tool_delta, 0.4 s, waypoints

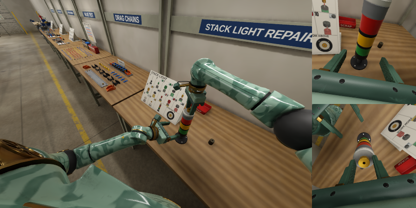R 174 382 371, 1 100 0, -11 0 99, 41. L 92 501 329, 80 43 42, 46 -1 -89, 83. Base. Camera 671, 0 68 73, 100 0 0

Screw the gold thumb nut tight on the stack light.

R501500501500500395500 B500500500
